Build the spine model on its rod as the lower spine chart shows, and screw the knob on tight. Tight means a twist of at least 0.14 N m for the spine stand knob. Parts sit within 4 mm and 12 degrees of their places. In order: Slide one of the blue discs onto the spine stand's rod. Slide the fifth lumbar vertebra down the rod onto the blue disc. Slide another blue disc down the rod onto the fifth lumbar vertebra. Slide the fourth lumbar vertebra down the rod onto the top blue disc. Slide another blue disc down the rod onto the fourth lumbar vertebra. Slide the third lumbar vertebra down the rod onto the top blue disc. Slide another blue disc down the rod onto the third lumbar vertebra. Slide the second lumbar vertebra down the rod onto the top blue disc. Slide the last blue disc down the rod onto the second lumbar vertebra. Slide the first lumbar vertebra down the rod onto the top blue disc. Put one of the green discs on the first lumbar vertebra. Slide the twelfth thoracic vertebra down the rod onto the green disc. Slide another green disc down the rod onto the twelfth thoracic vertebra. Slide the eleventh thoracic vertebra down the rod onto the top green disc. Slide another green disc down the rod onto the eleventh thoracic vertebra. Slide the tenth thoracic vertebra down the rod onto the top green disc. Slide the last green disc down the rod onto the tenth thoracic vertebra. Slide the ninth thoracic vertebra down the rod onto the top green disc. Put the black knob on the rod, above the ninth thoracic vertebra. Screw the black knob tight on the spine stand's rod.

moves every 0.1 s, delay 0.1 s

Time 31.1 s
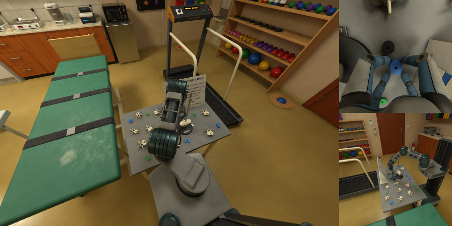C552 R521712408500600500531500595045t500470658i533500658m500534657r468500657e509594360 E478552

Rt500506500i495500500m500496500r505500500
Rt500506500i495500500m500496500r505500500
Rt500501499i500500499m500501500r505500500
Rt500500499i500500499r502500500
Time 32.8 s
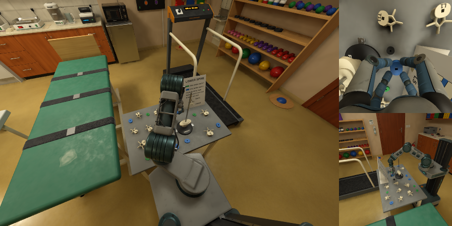C552 R512689403500600501533499594035t500476658i528500658m500530657r475500657e500576347 E478552

R479456485499502500500m501481492
R481455484e486478470
R483455483499501500500e487480469
R485455483499501500500e489481470
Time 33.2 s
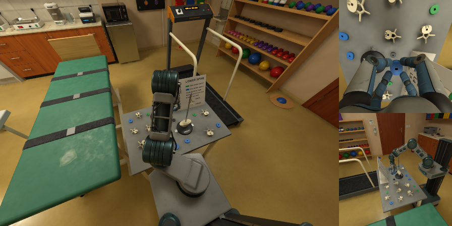C552 R503670397500600501535499594035t500476658i528500658m500530657r475500657e494566334 E478552

R487455485
R490454485499501500500
R492452485499502500500
R494451485m501480491
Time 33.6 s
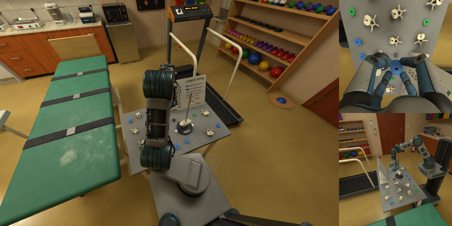C552 R498649389500600501537499593035t500476658i528500658m500530657r475500657e490558321 E478552

R496451486499501500500m501480491
R498450487499501500500m501480491
R501450487m501481492
R505451487499501500500m501481492
